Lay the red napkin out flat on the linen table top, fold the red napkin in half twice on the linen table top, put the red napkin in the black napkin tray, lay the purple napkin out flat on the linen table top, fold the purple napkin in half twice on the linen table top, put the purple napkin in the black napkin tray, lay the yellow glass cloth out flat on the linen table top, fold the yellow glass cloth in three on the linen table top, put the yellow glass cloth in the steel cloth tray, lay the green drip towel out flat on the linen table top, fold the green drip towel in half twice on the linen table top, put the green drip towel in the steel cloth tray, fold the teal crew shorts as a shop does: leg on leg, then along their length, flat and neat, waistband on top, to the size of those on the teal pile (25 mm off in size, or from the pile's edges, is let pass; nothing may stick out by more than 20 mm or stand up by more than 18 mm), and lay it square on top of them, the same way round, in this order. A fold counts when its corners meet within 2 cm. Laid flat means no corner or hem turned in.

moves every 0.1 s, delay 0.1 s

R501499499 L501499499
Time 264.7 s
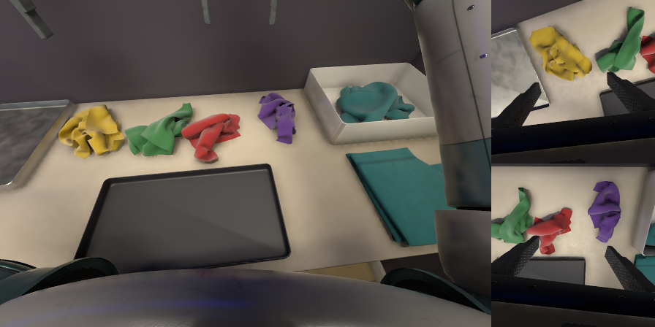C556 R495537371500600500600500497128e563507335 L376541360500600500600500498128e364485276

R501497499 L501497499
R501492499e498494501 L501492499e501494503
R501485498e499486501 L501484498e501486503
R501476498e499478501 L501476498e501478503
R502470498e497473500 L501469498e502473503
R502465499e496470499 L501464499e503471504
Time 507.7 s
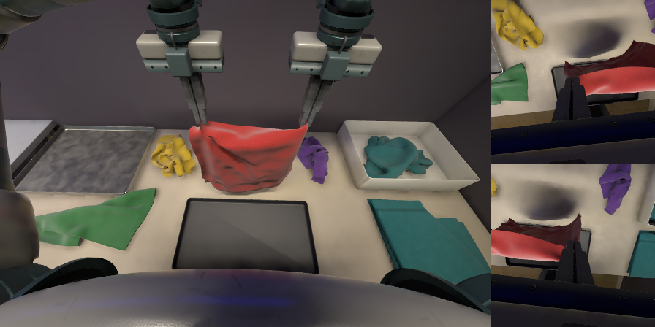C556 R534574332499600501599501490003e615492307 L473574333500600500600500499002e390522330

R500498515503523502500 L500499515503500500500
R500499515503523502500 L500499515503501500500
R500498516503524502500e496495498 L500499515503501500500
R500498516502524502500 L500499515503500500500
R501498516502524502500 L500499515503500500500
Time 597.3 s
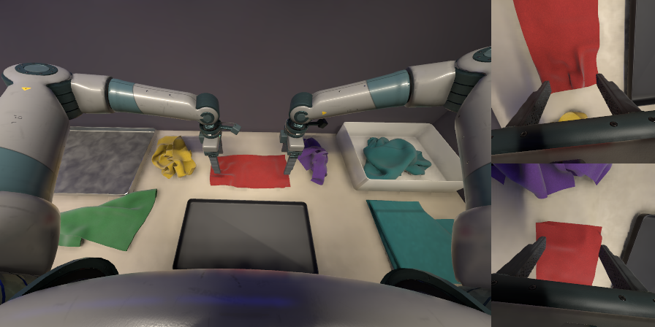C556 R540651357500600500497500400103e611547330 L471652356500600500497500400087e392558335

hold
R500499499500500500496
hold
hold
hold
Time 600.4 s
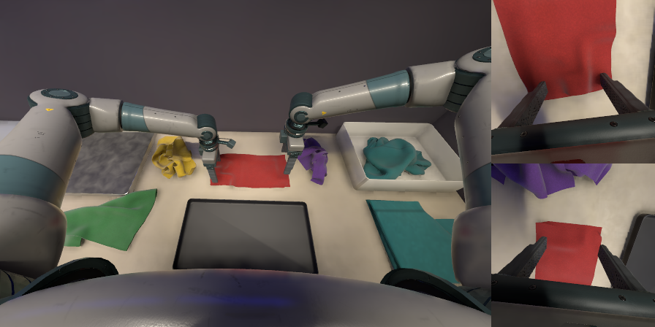C556 R540651357500600500497500400100e611547330 L465672359500600500498500400105e392571334

L499502502
hold
hold
hold
hold
R500498498500497500500 L499497499
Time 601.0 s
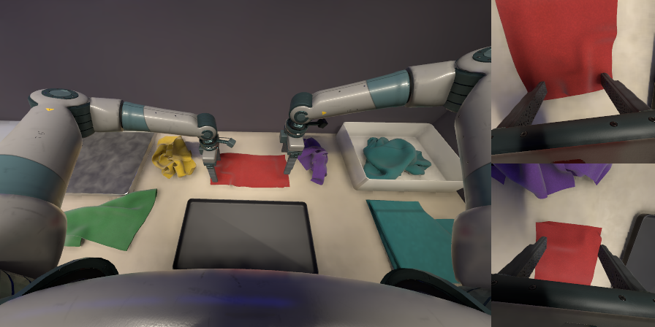C556 R540651357500600500497500400100e611547330 L465672360500600500498500400105e392571334

R500498497501494500500 L499490499
R500496494501488500500 L499479499
R499495491500484501500 L500469499500501500500
R498495487500480500500 L502466501500507500500
R497496486500479500500 L505467503500515500500
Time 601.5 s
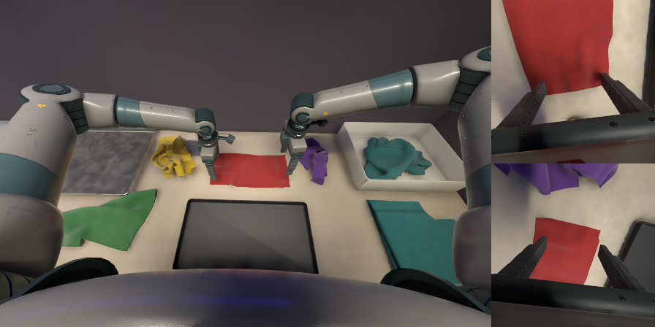C556 R540650355500600500511500401100e612546329 L465666360500600500497500400106e391568333

R495497484500479500500 L509470508500520500500
R492498483500480500500 L512471512500523500500e514480509
R490498482500480500500 L515472517500524500500
R487498481500479500500 L518473520500524500500
R486498481500479500500 L521476521501524500500
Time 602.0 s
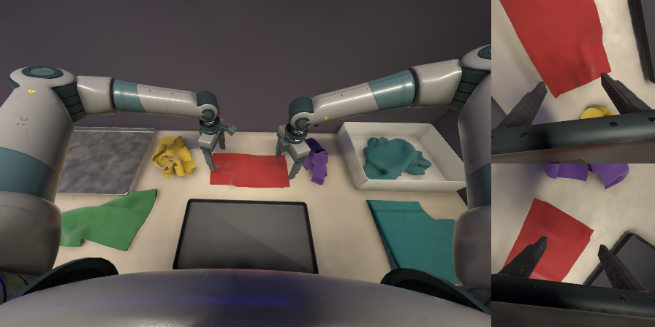C556 R537650348500600501542501409100e611545330 L470653366500600500465500406106e395558336

R485498483500479500500e486497507 L522479520501523500500
R484498486500480500500 L522483518501523500500
R483498488500480500505 L522488515500523500500
R483499491500479500500 L521493511500524500500
R483500493500479500500 L521496508500524500505
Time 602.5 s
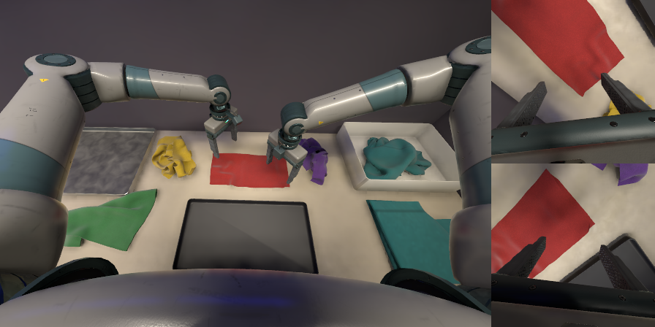C556 R531649343500600501565501424105e607544332 L478647373500600500438500421106e402555340

R481500494500479500500 L521498506501524500500
R480501495500479500500 L521500505501524500497e523499507
R478502496500479500500e476501510 L521501503501524500500
R477503497500478500500 L521502503500523500500
R476503497500478500505 L522502503500523500500
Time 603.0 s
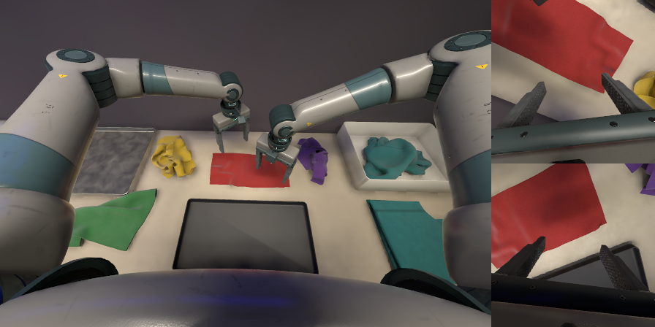C556 R522650341500600501586500450105e597545336 L488647375500600500414500450108e413555343

R474504497500479500503 L522505502500523500500
R473504497500479500500 L522506502501524500500
R471504498500479500500 L522508501501524500500
R470505499500479500500 L522510501500524500505
R470506499500479500500 L522511500500523500500
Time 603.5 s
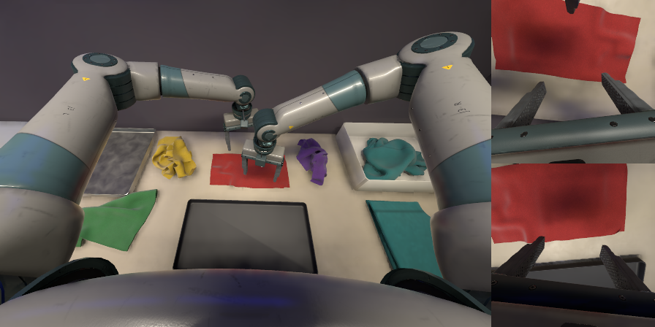C556 R512653341500600500597500475108e588546339 L496650377500600500402500478108e420557344

R474506499500482500500 L520511500500520500500
R479505499500486500505 L516510499501515499497
R487502499501492500500 L510507499501509499500
R493500499501496501500
L501500499500502500500
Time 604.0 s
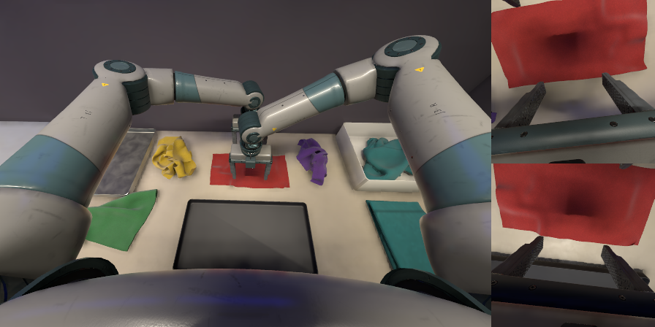C556 R503655341500600500600500497113e578549342 L503655377500600501400500502110e428561345

hold
R500500499500500500500
hold
R500499499500500500503 L500499499
R500499499
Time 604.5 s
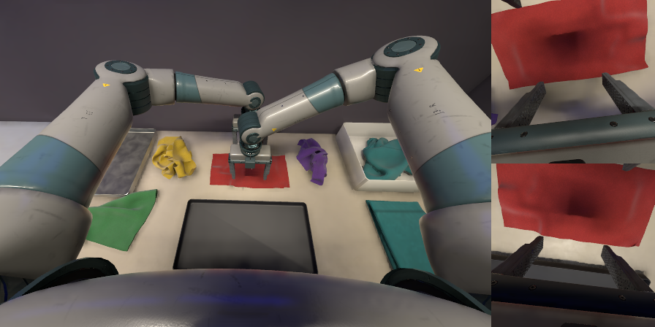C556 R502655341500600500600500497114e578549342 L503655377500600500400500503110e428561345

R500499499500500500494
hold
hold
R501508501 L500508500
R501519503 L499519501
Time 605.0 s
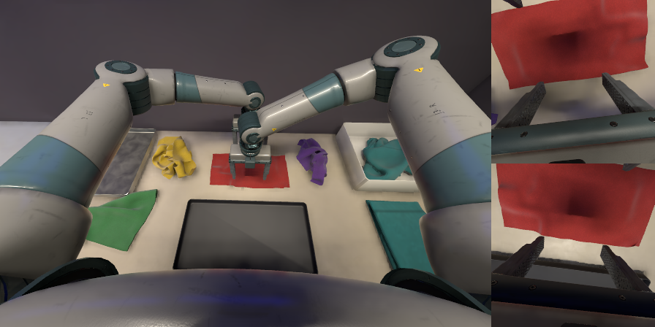C556 R502655341500600500600500497110e578549342 L503655377500600500400500503110e428561345

R502533505 L498533503
R502540506 L498541504
R502537504 L499537503
R501528502 L499528501
R500519500 L500519500
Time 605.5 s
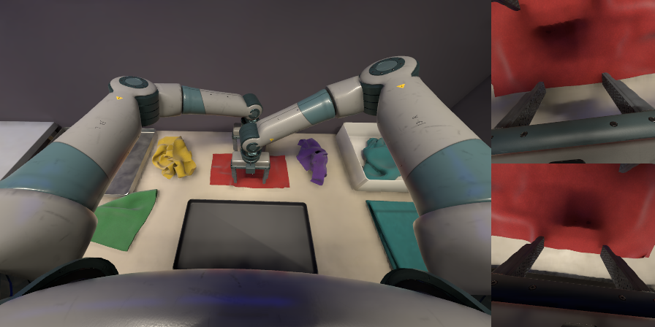C556 R503668343500600500600500497110e577558341 L503668378500600500400500503110e430570344

R499515499 L500514499
R500511499 L500511500
R500508499 L500508500
L500504500
hold
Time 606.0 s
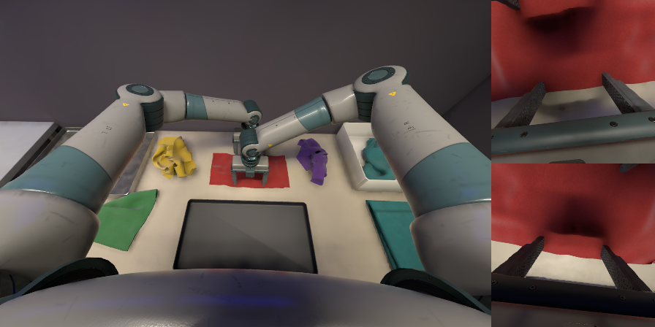C556 R503673343500600500600500497110e576563342 L503674379500600500400500503110e432574344

hold
R500503499500500500490 L500503499500500500490
R500503499500500500490 L500503499500500500490
R500503499500500500490
hold
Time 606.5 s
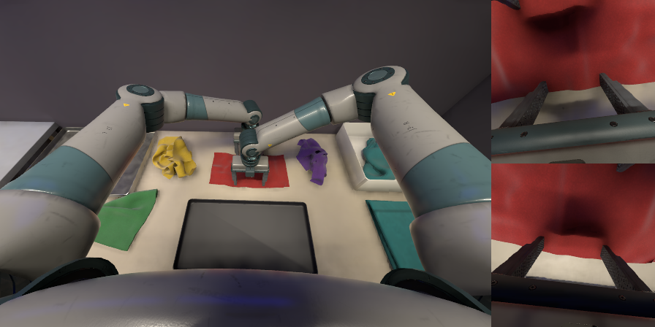C556 R503673344500600500600500497110e576563342 L503674379500600500400500503100e432574344

hold
hold
R501503499500500500492 L499503499500500500492
hold
R501503499500500500490 L499503499500499500490
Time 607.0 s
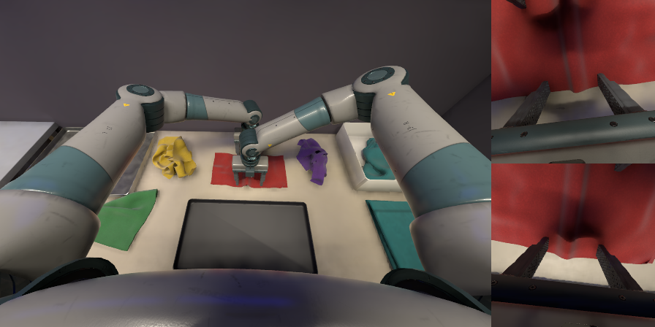C556 R503673344500600500600500497093e576563342 L503673379500600500400500503092e432574344

R501503499500500500490
R501503499500500500493 L499503499501500500493
hold
R501503499500500500490 L499503499500500500491
R501503499500500500490
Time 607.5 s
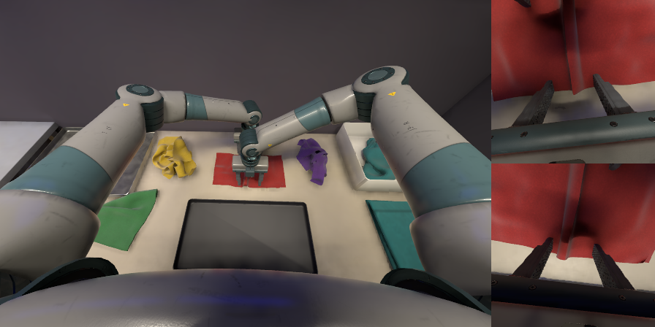C556 R503673343500600500600500497068e576563342 L503673379500600501400500503068e432574344

R501503499500500500503
hold
hold
hold
L500503499500500500505
hold
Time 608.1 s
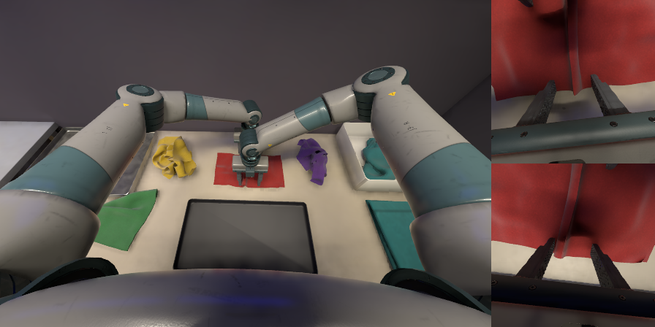C556 R503673343500600500600500497070e576563342 L503673379500600500400500503068e432574344

hold
L500503499500500500497
hold
hold
hold
R500503499500500500490 L499503498501500500490
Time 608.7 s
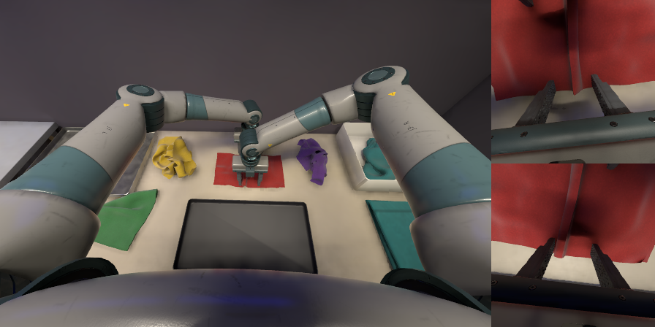C556 R503673343500600500600500497070e576563342 L503673379500600500400500503070e432574344

hold
hold
R501503499
R501503499500500500490 L499502498500500500490
hold
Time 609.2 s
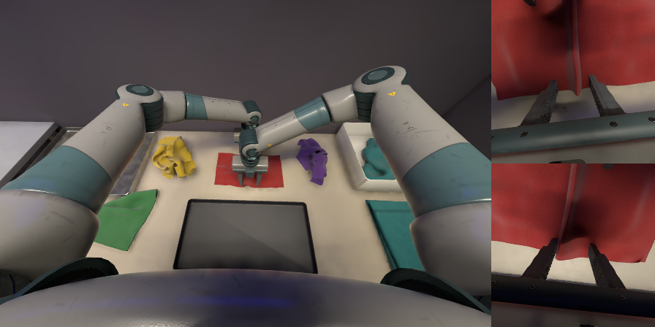C556 R503673343500600500600500497051e576563342 L503673379500600501400500503051e432574344

hold
hold
R500503499500500500490 L499502499500500500490
hold
L500502499
hold
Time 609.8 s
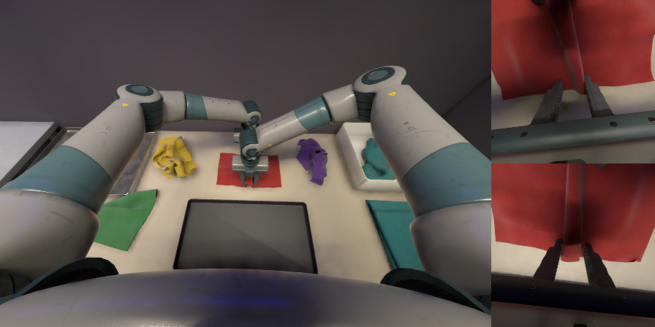C556 R503673343500600500600500497041e576563342 L503673379500600501400500503040e431574344

R501503499500500500490 L500502499500500500490
L500502499500500500490
R501503499
hold
R501503499500500500490 L499502499500500500490
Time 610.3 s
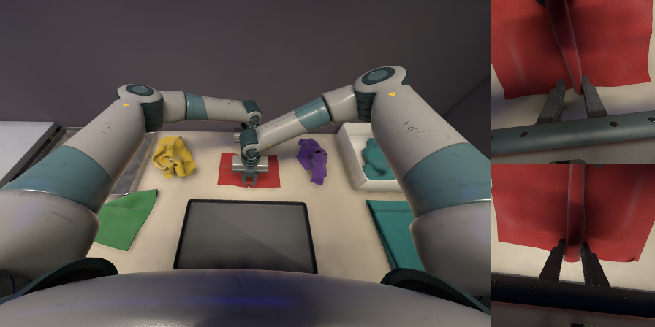C556 R503673343500600500600500497032e576563342 L503673379500600501400500503031e432574344

L499502499500500500490
hold
hold
R501503499500500500490 L500502499500500500490
L500502499500500500490
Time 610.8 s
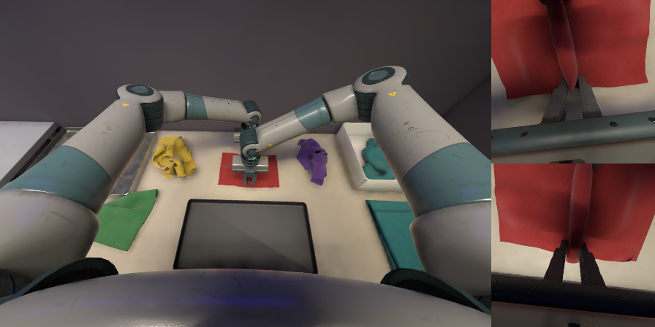C556 R503673343500600500600500497015e576563342 L503673379500600501400500503012e432574344

hold
hold
R501503499500500500493 L500502499500500500494
R501503499500500500493 L500502499500500500494
R501503499500500499494
R501503499500500499494
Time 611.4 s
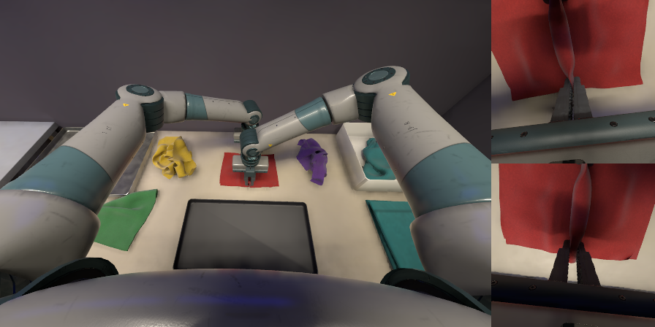C556 R503673343499600500600501497013e576563342 L503673379500600500400500503004e432574344

R501503499500500499494
R501503499500500500500
hold
hold
hold
hold
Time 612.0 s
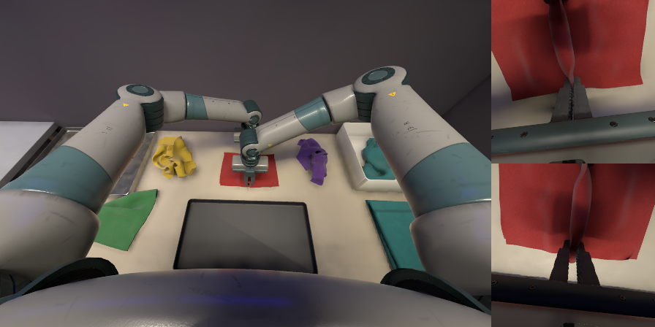C556 R503673343499600500600501497013e576563342 L503673379500600500400500503004e432574344

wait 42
R502500499 L499498499
R502496499 L499495499
R501490499 L499489499
R501484499 L500483499
R500479498 L500479498
R500478498500500500495 L500479498
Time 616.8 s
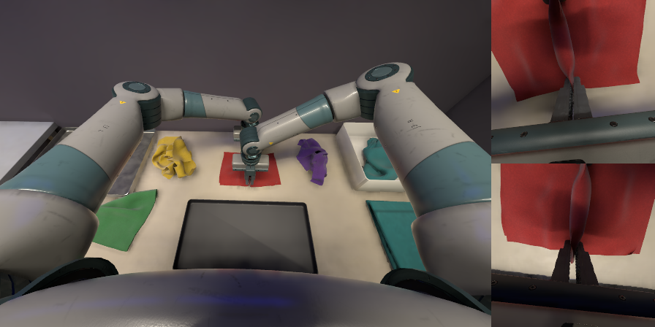C556 R503670343500600500600500497005e577561341 L502670379500600501400500503004e431573344

R499479499 L500479498
R500480499 L500479499
R500483499 L500482499
R500486499 L500486499
R500491499
